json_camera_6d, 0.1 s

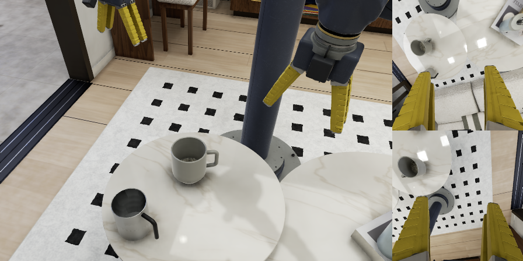R -215 -274 904, -1 73 68, -81 -40 42, 110. L 204 -35 592, -5 67 74, 86 41 -31, 103. Camera 1325, 1 -73 -68
{"right": {"position": [-0.215, -0.274, 0.904], "rotation": [-0.583, 0.553, -0.595, -0.813, -0.402, 0.422], "gripper": 0.110}, "left": {"position": [0.204, -0.035, 0.592], "rotation": [0.513, -0.615, 0.599, 0.857, 0.409, -0.313], "gripper": 0.103}}

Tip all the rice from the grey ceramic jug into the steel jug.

{"right": {"position": [-0.215, -0.274, 0.904], "rotation": [-0.582, 0.554, -0.595, -0.813, -0.402, 0.421], "gripper": 0.110}, "left": {"position": [0.201, -0.027, 0.614], "rotation": [0.451, -0.664, 0.596, 0.886, 0.414, -0.209], "gripper": 0.098}}
